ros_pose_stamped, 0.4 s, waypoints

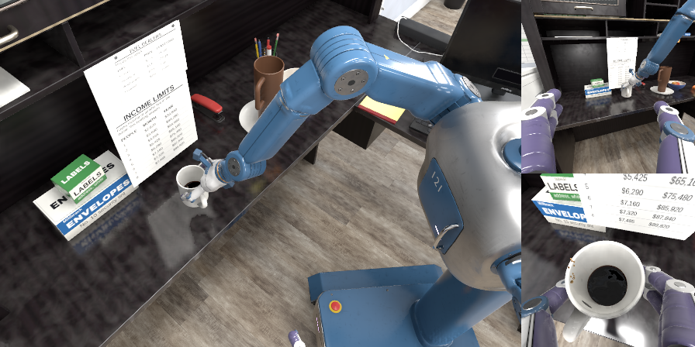R 685 -247 137, 60 -33 -73, -47 -88 1, 70, tips 0 -47 145, 12 40 146, -12 40 147. L 544 252 318, 51 -86 -6, -86 -50 -10, 126, tips 0 75 145, 12 -74 147, -12 -74 147. Camera 556 385 1000, -5 -60 -80, -100 7 1
right_pose: {position: {x: 0.6848, y: -0.2471, z: 0.1367}, orientation: {x: 0.902, y: -0.225, z: 0.356, w: 0.095}}
right_gripper: {position: 0.0696}
right_thumb: {thumb_x: 0.0000, thumb_y: -0.0468, thumb_z: 0.1452}
right_index: {index_x: 0.0115, index_y: 0.0396, index_z: 0.1462}
right_middle: {middle_x: -0.0115, middle_y: 0.0402, middle_z: 0.1466}
left_pose: {position: {x: 0.5438, y: 0.2525, z: 0.3177}, orientation: {x: 0.614, y: -0.392, z: 0.611, w: 0.308}}
left_gripper: {position: 0.1261}
left_thumb: {thumb_x: 0.0000, thumb_y: 0.0751, thumb_z: 0.1455}
left_index: {index_x: 0.0115, index_y: -0.0741, index_z: 0.1465}
left_middle: {middle_x: -0.0115, middle_y: -0.0741, middle_z: 0.1465}

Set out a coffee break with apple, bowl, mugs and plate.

right_pose: {position: {x: 0.7304, y: -0.2058, z: 0.0919}, orientation: {x: 0.919, y: -0.147, z: 0.362, w: 0.061}}
right_gripper: {position: 0.0548}
right_thumb: {thumb_x: 0.0000, thumb_y: -0.0194, thumb_z: 0.1414}
right_index: {index_x: 0.0115, index_y: 0.0182, index_z: 0.1424}
right_middle: {middle_x: -0.0115, middle_y: 0.0179, middle_z: 0.1426}
left_pose: {position: {x: 0.5437, y: 0.2526, z: 0.3177}, orientation: {x: 0.614, y: -0.392, z: 0.613, w: 0.307}}
